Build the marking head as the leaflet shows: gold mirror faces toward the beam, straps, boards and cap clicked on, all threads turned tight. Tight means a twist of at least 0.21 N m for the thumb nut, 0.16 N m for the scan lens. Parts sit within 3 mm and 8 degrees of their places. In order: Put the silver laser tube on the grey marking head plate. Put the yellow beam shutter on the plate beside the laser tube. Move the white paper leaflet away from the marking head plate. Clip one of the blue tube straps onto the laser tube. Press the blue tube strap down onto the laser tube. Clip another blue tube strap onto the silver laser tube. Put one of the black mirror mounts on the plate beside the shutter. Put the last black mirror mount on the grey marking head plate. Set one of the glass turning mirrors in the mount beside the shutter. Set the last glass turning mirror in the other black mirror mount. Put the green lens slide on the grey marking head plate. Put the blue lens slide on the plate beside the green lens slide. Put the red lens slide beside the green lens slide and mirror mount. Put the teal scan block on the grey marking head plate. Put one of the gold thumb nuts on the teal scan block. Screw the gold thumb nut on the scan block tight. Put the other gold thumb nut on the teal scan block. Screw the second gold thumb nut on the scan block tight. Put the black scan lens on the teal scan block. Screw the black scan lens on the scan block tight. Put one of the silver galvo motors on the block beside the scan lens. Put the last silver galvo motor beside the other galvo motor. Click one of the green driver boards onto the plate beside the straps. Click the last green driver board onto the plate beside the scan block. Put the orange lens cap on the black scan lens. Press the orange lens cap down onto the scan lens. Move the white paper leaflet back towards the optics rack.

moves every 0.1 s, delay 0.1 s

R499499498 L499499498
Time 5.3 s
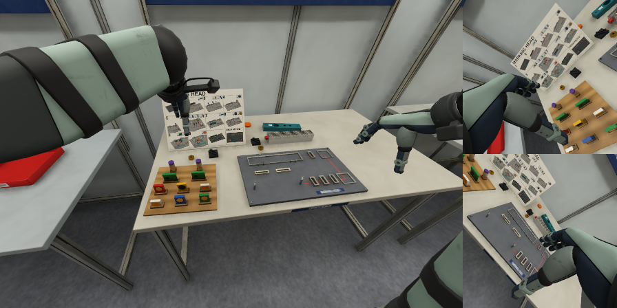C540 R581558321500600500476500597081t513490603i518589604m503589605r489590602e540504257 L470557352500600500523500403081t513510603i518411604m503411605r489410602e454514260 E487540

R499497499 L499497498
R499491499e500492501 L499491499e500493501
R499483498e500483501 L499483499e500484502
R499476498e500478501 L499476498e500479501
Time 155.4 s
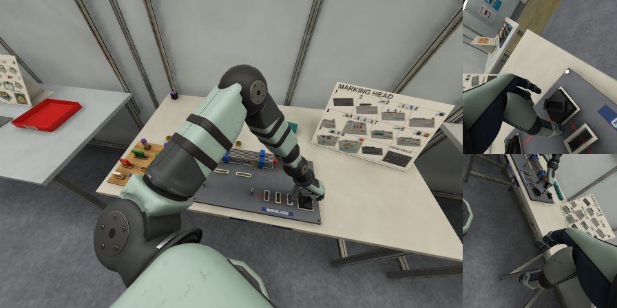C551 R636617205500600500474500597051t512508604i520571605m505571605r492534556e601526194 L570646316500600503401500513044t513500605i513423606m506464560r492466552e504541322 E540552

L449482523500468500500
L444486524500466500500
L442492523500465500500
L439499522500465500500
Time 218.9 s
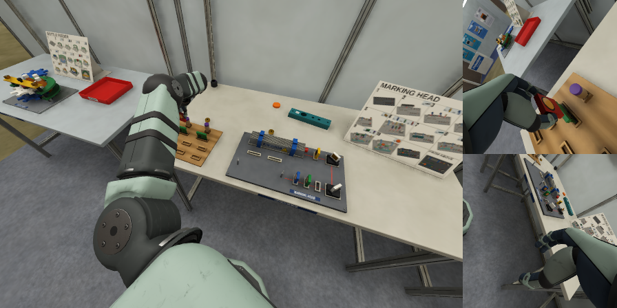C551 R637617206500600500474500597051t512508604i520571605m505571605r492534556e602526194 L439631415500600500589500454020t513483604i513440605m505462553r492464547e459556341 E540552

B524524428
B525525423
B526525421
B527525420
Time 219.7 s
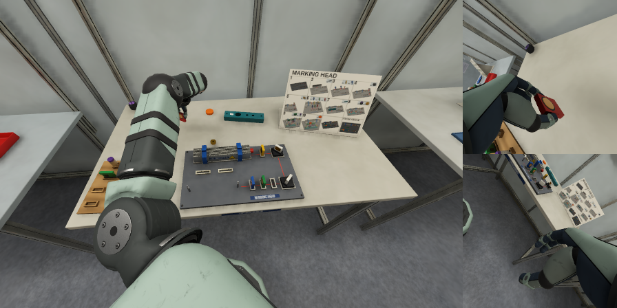C552 R637617205500600500474500597051t512508604i520571605m505571605r492534556e602526193 L439631415500600500589500454020t513483604i513440605m505462553r492464547e459556340 E540552

B519518444
B515515453
B512512464
B508509476
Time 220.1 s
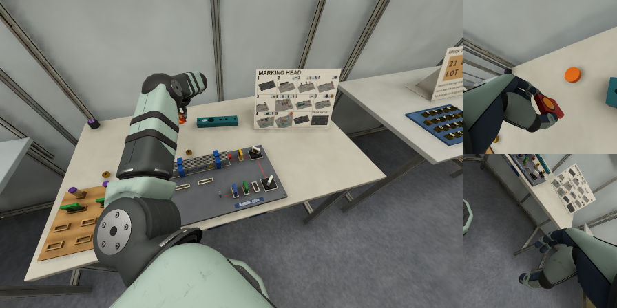C552 R637616205500600500474500597051t512508604i520571605m505571605r492534556e602526193 L439631414500600500589500454020t513483604i513440605m505462553r492464547e459555340 E540552

B504504488
hold
hold
hold
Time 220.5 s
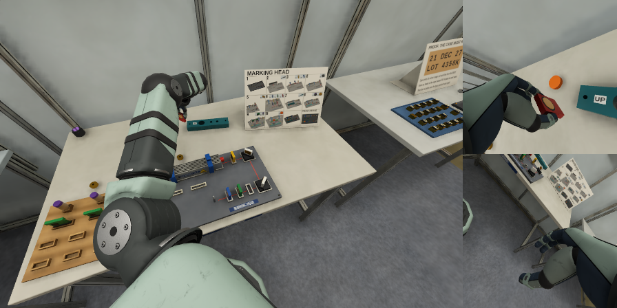C552 R637616205500600500474500597051t512508604i520571605m505571605r492534556e602526193 L438631414500600500589500454020t513483604i513440605m505462553r492464547e459555340 E540552

hold
hold
hold
hold
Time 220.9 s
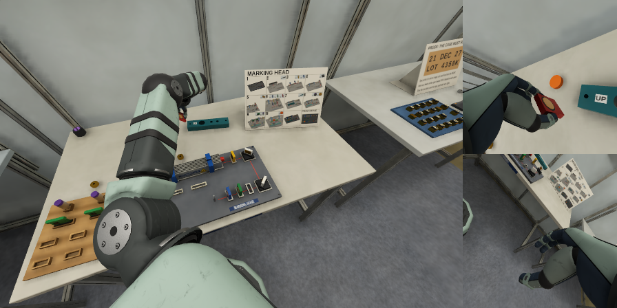C552 R637617205500600500474500597051t512508604i520571605m505571605r492534556e602526193 L439631415500600500589500454020t513483604i513440605m505462553r492464547e459556341 E540552

hold
L507500489500502500500
L516500479500504500500
L527500469500507500500
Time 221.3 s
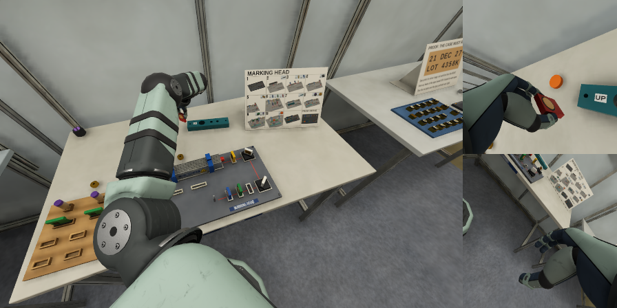C552 R637617205500600500474500597051t512508604i520571605m505571605r492534556e602526193 L440631413500600500588500453020t513483604i513440605m505462553r492464547e458554340 E540552

L535500462500510499500
L538500456500511499500
L539501452500511500500
L541502452500511500500
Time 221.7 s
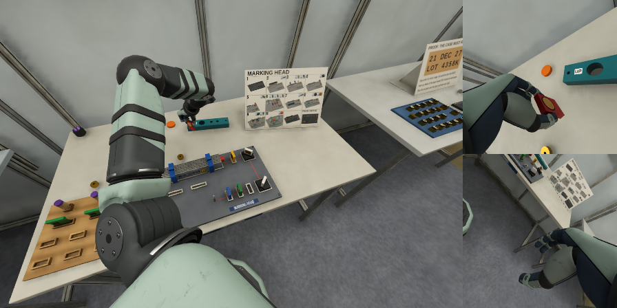C552 R637617205500600500474500597051t512508604i520571605m505571605r492534556e602526193 L453631399501600500582500442020t513483604i513440605m505462553r492464547e452543336 E540552

L543502454499512500500
L544503454499512499500
L544504453499511499500
L543503453499511500500
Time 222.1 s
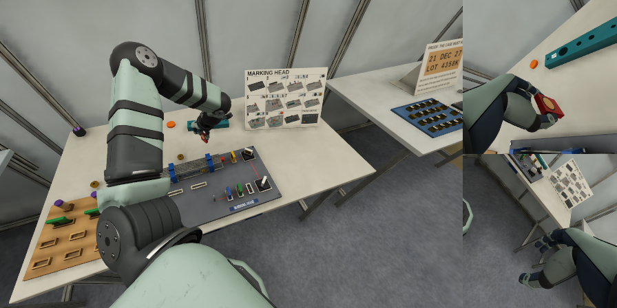C552 R637617205500600500474500597051t512508604i520571605m505571605r492534556e602526193 L472632379501600500571500429020t513483604i513440605m505462553r492464547e455537333 E540552

L542501453499511500500e539488493
L541501453499511499500e542488490
L540501454499511499500e543492488
L540501456499511500500e543496487
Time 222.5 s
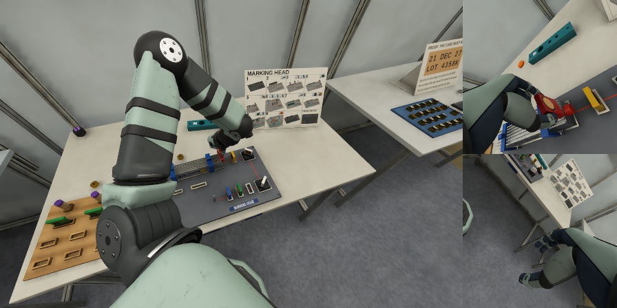C552 R637617205500600500474500597051t512508604i520571605m505571605r492534556e602526194 L490634359502600500558499419020t513483604i513440605m505462553r492464547e470532331 E540552

L540501459500511500500e543499486
L537502461500510500500
L534505461499509499500
L531512464499509499500
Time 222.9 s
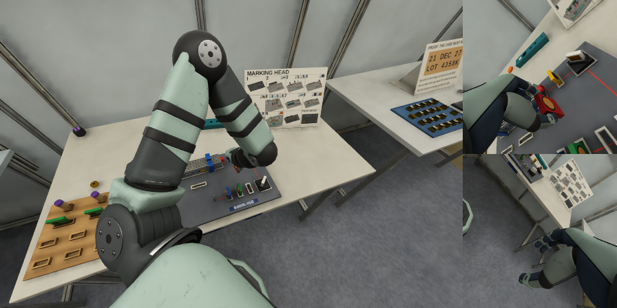C551 R637617205500600500474500597051t512508604i520571605m505571605r492534556e602526194 L507634342501600500545499410020t513483604i513440605m505462553r492464547e489531324 E540552

L525518470499508500500
L515520482
L506518493500502499500
L501511499
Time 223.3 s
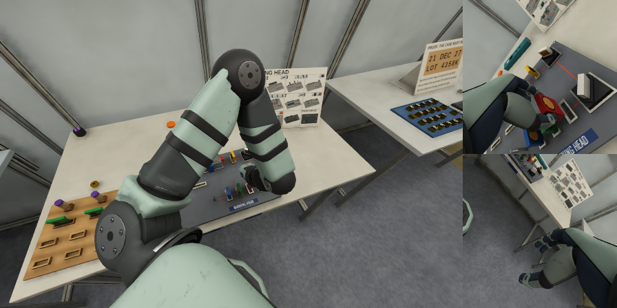C551 R637617206500600500474500597051t512508604i520571605m505571605r492534556e601526194 L518641329501600499535498406020t513483604i513440605m505462553r492464547e503536319 E540552

hold
hold
hold
hold
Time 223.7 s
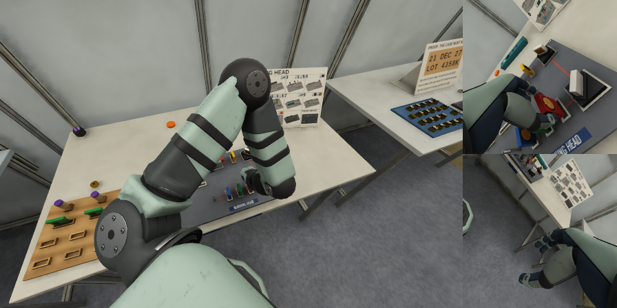C552 R637617205500600500474500597051t512508604i520571605m505571605r492534556e601526194 L519644329502600499534498406020t513483604i513440605m505462553r492464547e506538319 E540552

L499500500
L498501501
L497501502
L496503502500501500500
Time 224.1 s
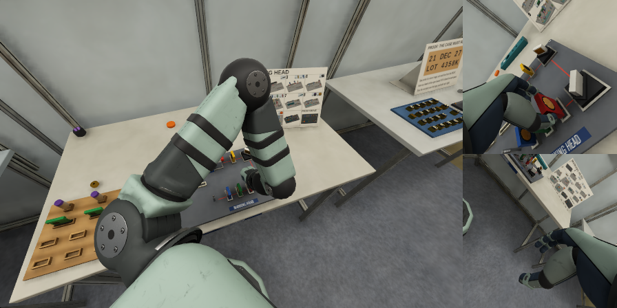C551 R637617206500600500474500597051t512508604i520571605m505571605r492534556e601526194 L519644329502600499534498406020t513483604i513440605m505462553r492464547e506539319 E540552

L497506500
L498508499
L498508500
L498508501
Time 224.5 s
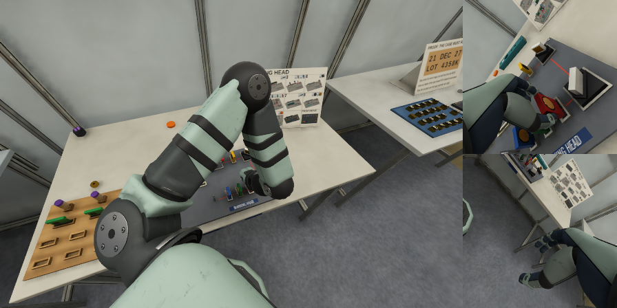C551 R637617205500600500474500597051t512508604i520571605m505571605r492534556e601526194 L518646329502600499533498406020t513483604i513440605m505462553r492464547e506541320 E540552

L498509501
L498507501
hold
L498501500
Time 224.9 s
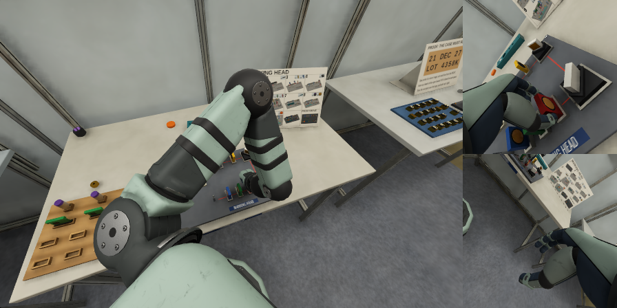C551 R637617206500600500474500597051t512508604i520571605m505571605r492534556e601526194 L518650330502600499534498406020t513483604i513440605m505462553r492464547e508544320 E540552

hold
hold
Lt500493499i501506499
Lt499500500i500500501
Lt500501500i500499500
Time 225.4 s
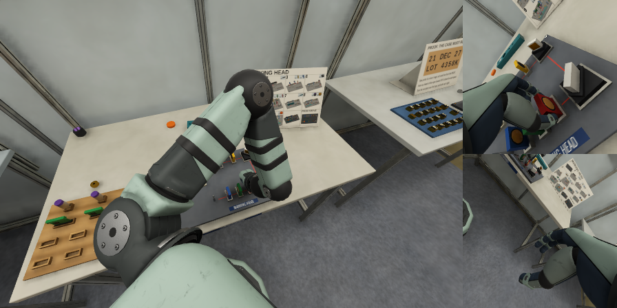C551 R637617206500600500474500597051t512508604i520571605m505571605r492534556e601526194 L518650330502600499533498406021t513484604i513440605m505462553r492464547e508544320 E540552

hold
L499500500t501500500i500499500
L499498500t500501500
L499492500t500504500i500495500
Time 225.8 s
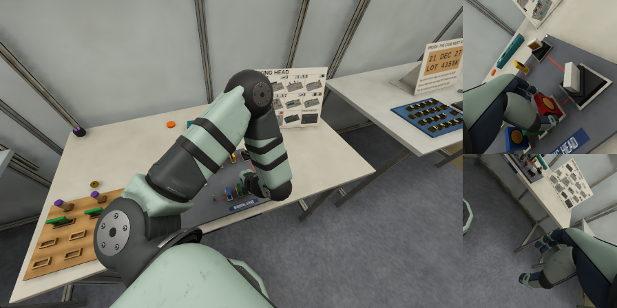C551 R637617206500600500474500597051t512508604i520571605m505571605r492534556e601526194 L518650330502600499534498406024t514486604i513438606m505462553r492464547e508544320 E540552

L499485501t500508500i500491500m500501504r500501504
L496478507t500507500m500500505e484483503
L492475514t499503500m500500505r500501505e476480506
L486482524500501500500m500500505r500501504e471485511
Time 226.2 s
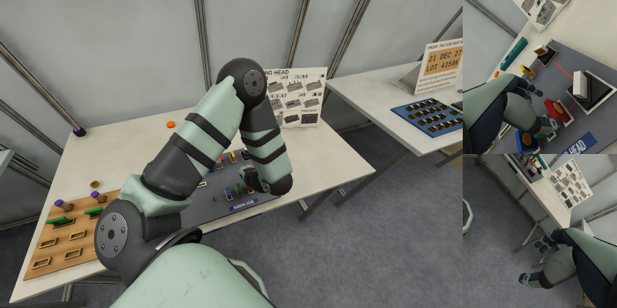C551 R636617206500600500474500597051t512508604i520571605m505571605r492534556e601526194 L517643332502600499534498406034t513493604i513430606m505462557r492465551e504539320 E540552

L482491532500502500500m500501504r500501504e469493515
L482497536500502500500i500499500m500501503e469498517
L482498537500502500500e469500515
L480498538501503500500m500500501e466501515
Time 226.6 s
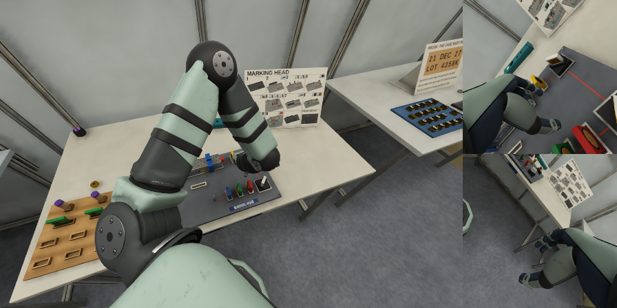C552 R637617206500600500474500597051t512508604i520571605m505571605r492534556e602526194 L511640345501600499531498405034t513493604i513429606m505463562r492466555e491535326 E540552

L477499541501503500500
L474500547500503500500
L471500552500503500500
L470498554501503500500
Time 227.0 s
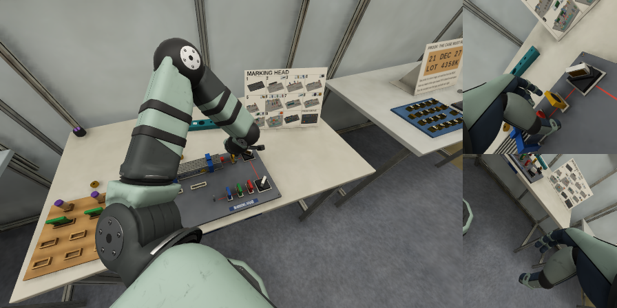C551 R637617205500600500474500597051t512508604i520571605m505571605r492534556e602526194 L501639364501600499527498404034t513493604i513429606m505463562r492466555e475536332 E540552

L470496554501503500500
L471496553500503500500
L472497553500504500500
L473498554501504500500
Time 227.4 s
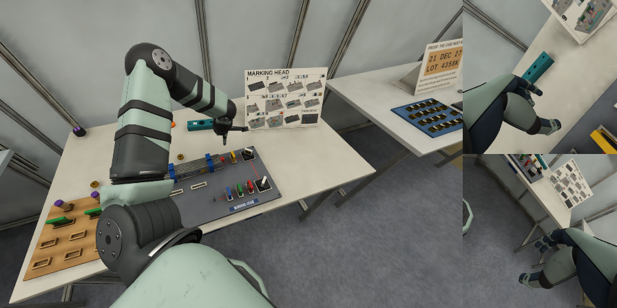C552 R637617205500600500474500597051t512508604i520571605m505571605r492534556e602526193 L489638387501600499523498403034t513493604i513429606m505463562r492466555e460538334 E540552

L473498554501503500500
L474499551501503501500
L474500548501503501500
L475502545501503500500
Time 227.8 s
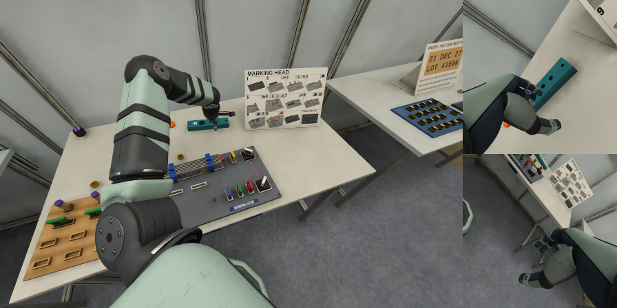C552 R637617205500600500474500597051t512508604i520571605m505571605r492534556e602526193 L479638409500600499518499402034t513493604i513429606m505463562r492466555e456544337 E540552

L476505542
L479510537501502500500
L483514531501502500500
L490517519
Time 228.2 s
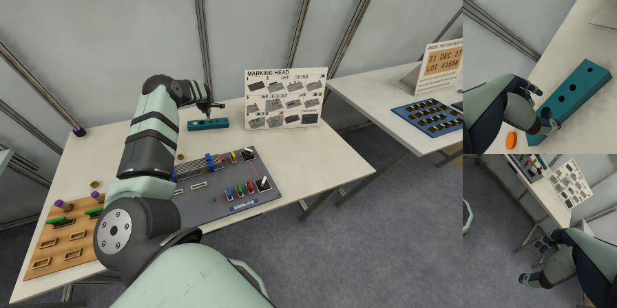C552 R637617205500600500474500597051t512508604i520571605m505571605r492534556e602526193 L469642427500600499515499401034t513493604i513429606m505463562r492466555e459556341 E540552

L496517508
L499511501
hold
hold
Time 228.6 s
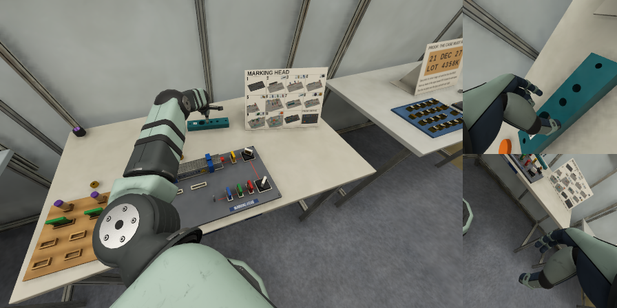C552 R637617205500600500474500597051t512508604i520571605m505571605r492534556e602526193 L467648430500600500514500401034t513493604i513429606m505463562r492466555e461567342 E540552

hold
hold
Lt500502500i500497500m500500503
Lt500507500i502491500m499496519
L499499499t500513500i505489500m499476537
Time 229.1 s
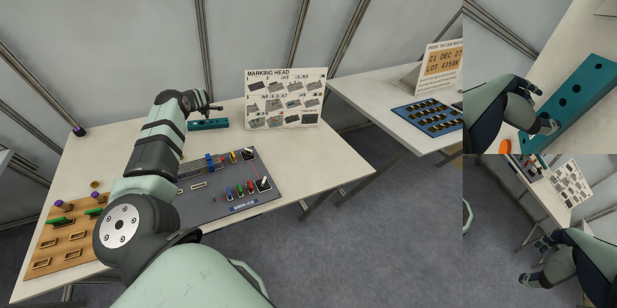C552 R637617205500600500474500597051t512508604i520571605m505571605r492534556e602526193 L467648430500600500514500401036t512494604i513427606m505464565r492466555e461567343 E540552

Lt500515499i505486499m499456537
Li505491499m501454522
Lt500505499i503495499m502469506
Lm501486500
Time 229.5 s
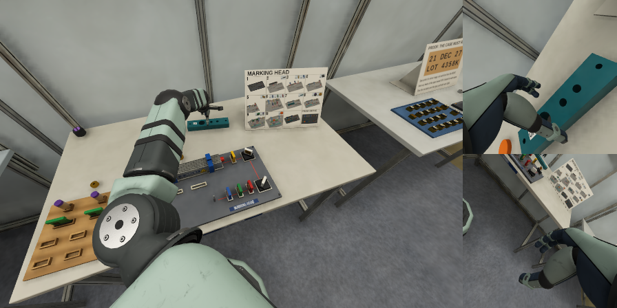C552 R637617205500600500474500597051t512508604i520571605m505571605r492534556e602526193 L467648431500600500514500401081t512509604i519411604m505419606r492466555e461567343 E540552

hold
L500501499t500499500i500502500m500501499
L502509498t500496501i500505501m500504499
L504518497t500495501i500506501m500504500
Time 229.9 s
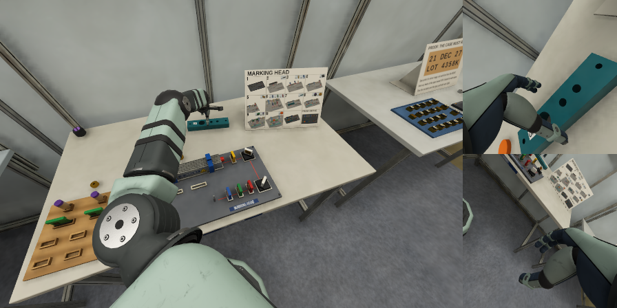C552 R637617205500600500474500597051t512508604i520571605m505571605r492534556e602526193 L468648431500600500514500401081t512509604i520413605m505412605r492466555e461567343 E540552

L502522498t500493501i500506500m500505500
L499520499m500506500
L499512499t500496501i500501500m500502500
Lt500486501i500506501m500507500r500500498
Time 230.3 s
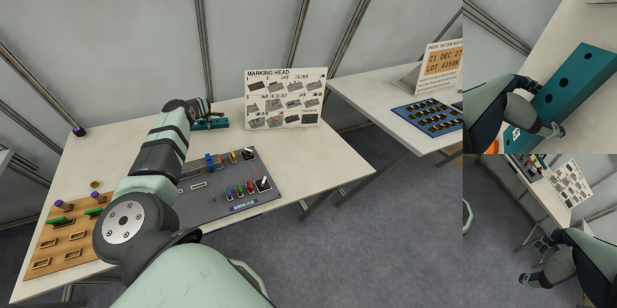C552 R637617205500600500474500597051t512508604i520571605m505571605r492534556e602526193 L468657430500600500514500401070t513502605i520420605m505419605r492466555e463574343 E540552

Lt500500499i500501500m500501500r499500500
Lt500495500i500504500m500504500r500500499
Lt500506499i500497499m500498500r500500501
hold
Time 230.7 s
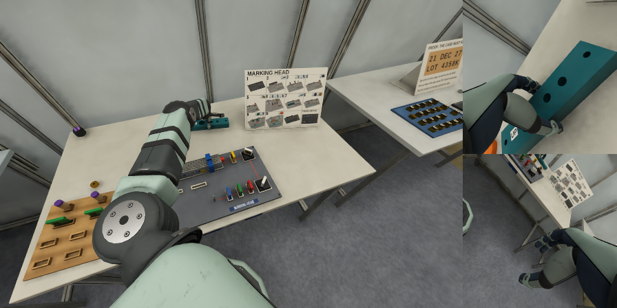C552 R637617205500600500474500597051t512508604i520571605m505571605r492534556e602526193 L468657430500600500514500401061t512496605i520423606m505422605r492466555e464575343 E540552

Lt500500499i500502500m500503500
Lt500497500i500506500m500505500
Lt500495500i500506500m500505500
Lt500495500i500505500m500505500
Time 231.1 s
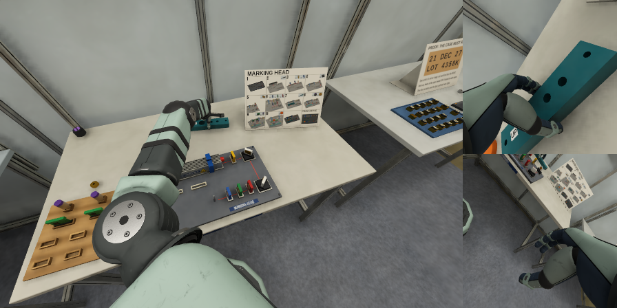C552 R637617205500600500474500597051t512508604i520571605m505571605r492534556e602526193 L468657430500600500514500401059t513497605i520426605m505425605r492466555e464575343 E540552

L499499499t500496500i500506500m500505500
Lt500496500i500506500m500505500
Lt500501500i500502500m500505500
Lt500499500m500501500
Lt501485499i499507500m500505499r500500499
Lt502471495i499513498m500512497r500500497
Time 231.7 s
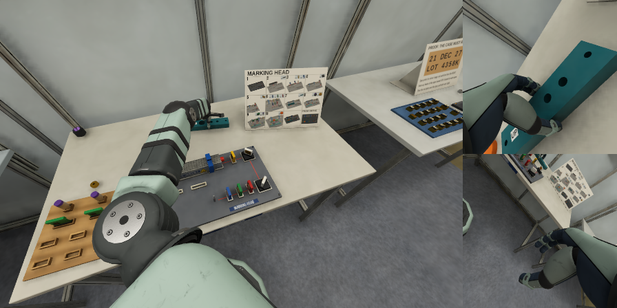C552 R637617205500600500474500597051t512508604i520571605m505571605r492534556e602526193 L468657430500600500514500401052t513495605i520430605m505430605r492466555e463575343 E540552

Lt503463491i499518497m500517495
Li499518497
Lt503463490i498520496m499519495r500500498
Lr500500498
Lr500500498
L499500499
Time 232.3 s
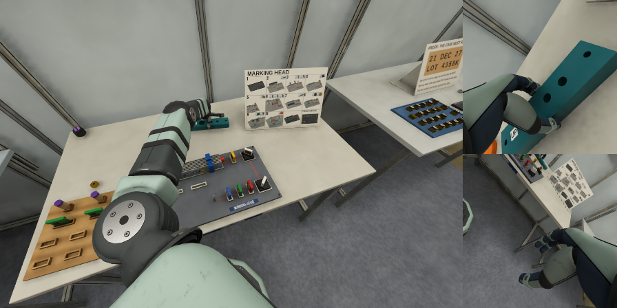C552 R637617205500600500474500597051t512508604i520571605m505571605r492534556e602526193 L468657430500600500514500401048t513492605i519432605m505431605r492466551e463575343 E540552

Lt503463490m500518495r500500498
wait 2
Lr500499499
L499496499
L498490500
L498483500r500499499
